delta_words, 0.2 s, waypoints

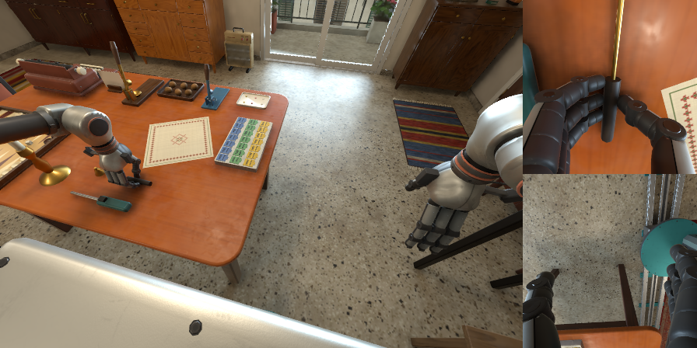R 345 413 216, 0 100 0, -26 0 -97, 126, tips 0 -75 145, 23 74 147, 0 74 147, -23 74 147. L -441 568 427, 0 100 0, 25 0 97, 13, tips 0 17 145, 23 -14 147, 0 -14 147, -23 -14 147. Base. Head 14 52. Camera 586, 0 79 62, 100 0 0

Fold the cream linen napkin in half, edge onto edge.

R right 0 L right 0 close 13t500485494i500508497m500508497r500508497 B500500500
